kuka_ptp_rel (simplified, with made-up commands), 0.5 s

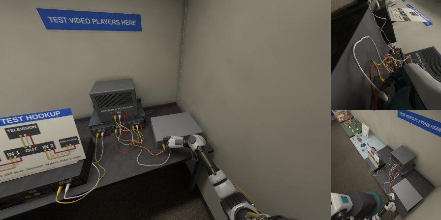R joints 12 26 94 73 -61 -89, 543 -249 47, 60 12 -79, 21 93 30, 4, tips 16 33 124, 21 64 126, 5 40 64, -10 38 59, -30 94 107. Torso joints 367. Base. Head -21 32. Camera 86 -37 688, 77 -31 -56, -37 -93 1

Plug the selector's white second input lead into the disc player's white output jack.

GRIP(0.0)
SET_thumb({thumb_x 1.7, thumb_y 11.1, thumb_z -0.9})
SET_index({index_x 1.7, index_y -9.9, index_z -2.3})
